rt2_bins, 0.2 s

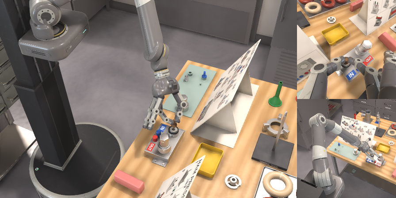R 660 -121 119, 43 -48 -77, -71 -70 4, 4, tips 0 -15 175, 30 113 167, 0 12 177, -30 113 167. Camera 958 -1055 1206, -28 65 -70, 93 36 -4

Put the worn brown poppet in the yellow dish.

0 138 120 150 130 131 142 255 128 128 128 128 125 130 128 128 128 128 127 128
